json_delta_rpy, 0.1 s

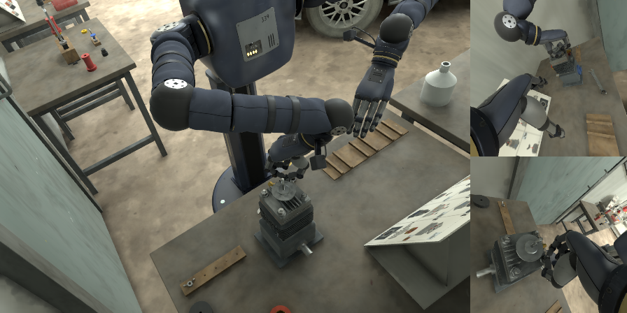R 450 -165 208, 0 0 -100, -74 -67 0, 2, tips 18 34 106, 19 57 109, 7 45 69, -10 41 62, -22 41 56. L 439 76 248, 4 -19 -98, -47 87 -18, 96, tips 15 14 122, 21 -109 123, 4 -109 124, -13 -109 121, -28 -107 100. Base. Camera 896 -456 894, -63 25 -74, 52 84 -16

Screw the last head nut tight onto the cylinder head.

{"right": {"grip": 0.06, "thumb": {"thumb_x": 0.2, "thumb_y": -1.5, "thumb_z": 0.3}, "index": {"index_x": -0.7, "index_y": 2.2, "index_z": 0.4}}}
